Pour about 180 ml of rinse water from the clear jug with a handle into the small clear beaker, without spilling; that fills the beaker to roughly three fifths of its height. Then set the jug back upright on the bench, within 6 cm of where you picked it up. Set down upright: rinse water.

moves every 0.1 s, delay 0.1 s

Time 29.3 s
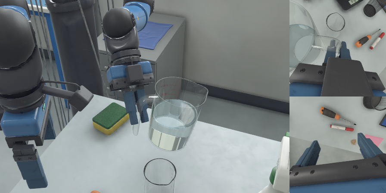C539 R459609346500600500507500400094e430573417 L498628388516570431406490468014e500609504

L478495504499514503500
L478494504500514503500
L478494504500513503500
L478495503500513503500
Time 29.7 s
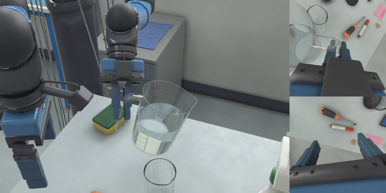C539 R459609346500600500507500400094e430573417 L487626389492570429402481492014e501610507

L479495502500514503500
L479494501500514503500
L480495500500513504500
L480496499501513504500
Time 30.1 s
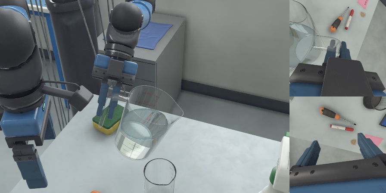C539 R459609346500600500507500400094e430573417 L478625390474568432404474510014e501610506

L481497497502513504500
L482496494501512504500
L485496492501511504500
L488497489501508503500
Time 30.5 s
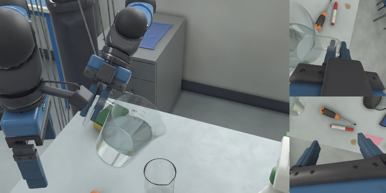C539 R459609346500600500507500400094e430573417 L469625388454566441411464528014e501608500

L492498486501505502500
L495499488501503502500
L498499492
L500498496
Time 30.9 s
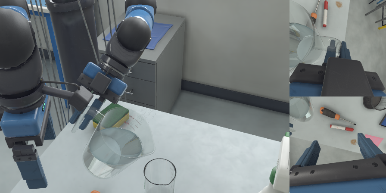C539 R459609346500600500507500400094e430573417 L465625382444564447417457536014e501605491

hold
hold
L500497501498500499500
hold
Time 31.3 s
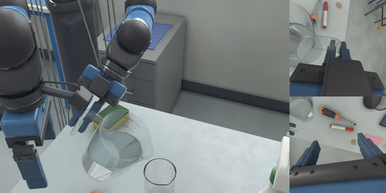C539 R459609346500600500507500400094e430573417 L465625381444564447417457535014e501605490

L501498501498500499500
hold
L501498502499500498500
hold
